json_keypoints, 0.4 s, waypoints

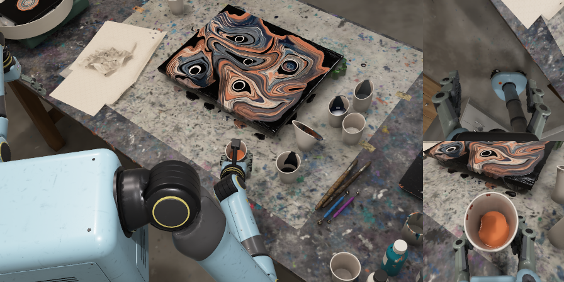R 407 -372 876, 81 -14 -56, -21 -98 -5, 48. L 615 241 1045, 0 0 -100, 0 -100 0, 104. Camera -434 -358 2124, 59 4 -81, -9 -99 -11
{"right": {"points": [309.7, -354.7, 943.8, 414.4, -338.7, 877.9, 400.1, -405.3, 874.3]}, "left": {"points": [615.1, 241.1, 1165.4, 615.0, 179.2, 1045.3, 615.1, 303.2, 1045.4]}}

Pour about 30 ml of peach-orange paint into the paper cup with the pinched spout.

{"right": {"points": [313.5, -354.3, 981.6, 418.7, -354.0, 915.5, 397.0, -414.5, 912.0]}, "left": {"points": [615.0, 241.2, 1165.4, 614.9, 179.3, 1045.4, 614.9, 303.3, 1045.5]}}
